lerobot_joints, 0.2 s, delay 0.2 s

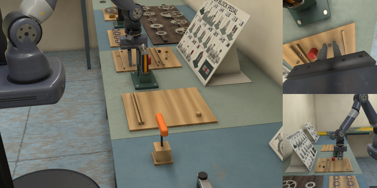R joints -22 46 94 0 40 111, 463 161 870, 0 0 -100, -100 -1 0, 21. Torso joints 540. Base. Camera 295 -1205 1456, 13 87 -47, 99 -15 -2
{"j1.pos": -21.6, "j2.pos": 45.7, "j3.pos": 94.4, "j4.pos": 0.1, "j5.pos": 39.7, "j6.pos": 111.2, "grip.pos": 19, "t1.pos": 539.7, "forward.pos": 0.0, "left.pos": 0.0, "turn_left.pos": 0.0}

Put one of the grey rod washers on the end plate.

{"j1.pos": -21.7, "j2.pos": 45.8, "j3.pos": 94.3, "j4.pos": 0.0, "j5.pos": 39.8, "j6.pos": 111.3, "grip.pos": 14, "t1.pos": 539.5, "forward.pos": 0.1, "left.pos": 0.0, "turn_left.pos": 0.0}
